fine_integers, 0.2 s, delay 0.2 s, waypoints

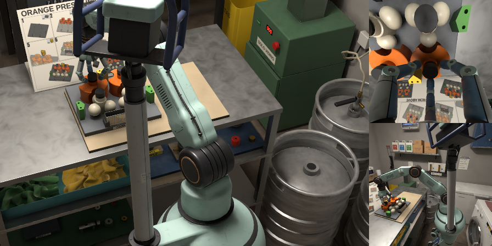R 584 156 123, 0 0 -100, 55 83 0, 44, tips 0 -30 147, 26 15 147, -26 15 146. Base. Camera -1016 544 1444, 66 -31 -69, -39 -92 4
58350,15624,12292,9077,30065,-13,4413,0,-3013,14685,2643,1538,14691,-2556,1470,14622,0,0,0

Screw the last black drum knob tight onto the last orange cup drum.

58352,15625,12189,9250,30009,-25,4175,0,-2706,14683,2395,1392,14695,-2351,1370,14673,-19,-34,3
